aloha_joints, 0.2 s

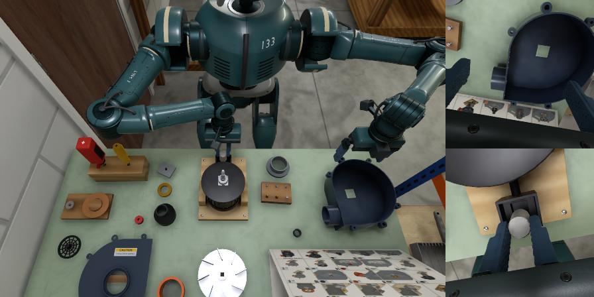R joints 87 27 -99 134 -108 87 -72, 297 -60 876, 17 0 -98, 1 -100 0, 23. L joints 106 75 -94 119 -81 98 -135, 371 329 992, 0 0 -100, 0 100 0, 110. Torso joints 355. Base. Camera 715 -49 1635, -50 -1 -87, -2 100 -1
[1.851, 1.311, -1.645, 2.081, -1.411, 1.706, -2.364, 1.00, 1.526, 0.464, -1.731, 2.341, -1.892, 1.522, -1.248, 0.21, 0.355, 0.000, 0.000, 0.000]

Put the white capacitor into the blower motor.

[1.851, 1.311, -1.645, 2.082, -1.411, 1.706, -2.364, 1.00, 1.521, 0.463, -1.737, 2.330, -1.900, 1.515, -1.265, 0.11, 0.355, 0.000, 0.000, 0.000]
